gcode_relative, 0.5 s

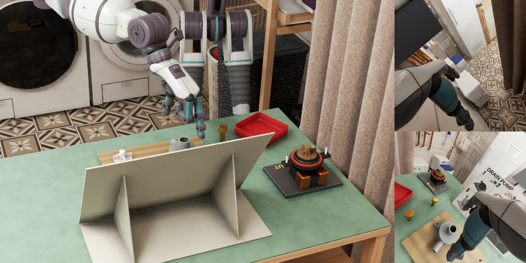R 771 -213 138, 0 0 -100, 83 56 0, 85, tips 22 -13 152, 22 130 153, 9 54 94. L 572 776 199, 0 0 -100, -100 0 0, 119, tips 21 13 152, 30 -130 154, 6 -130 154. Camera 2231 -368 1035, -84 11 -53, 12 99 2

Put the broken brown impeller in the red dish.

T1 G91 G1 X12.1 Y34.3 Z3.0 A0.0 B0.0 C2.7 S61.9
T1 M100 (thumb) -0.3 16.7 2.0
T1 M100 (index) 0.0 -17.2 2.6
